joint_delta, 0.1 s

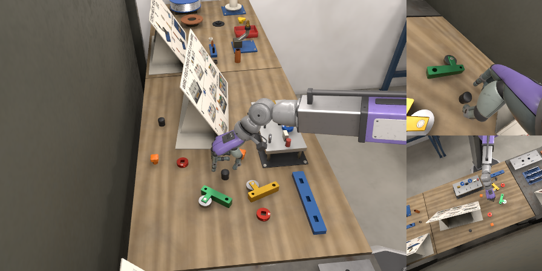R joints 33 80 130 20 -48 -35, 664 -330 48, 0 0 -100, 99 -14 0, 30, tips 15 14 122, 15 81 123, 6 36 87, -8 31 78, -18 32 70. Torso joints 708. Base. Camera 843 373 834, -12 -74 -67, -98 21 -5

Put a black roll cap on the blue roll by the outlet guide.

R501499500501500499501t500500500i500501500m500500499r500500499l501500500 B500500500
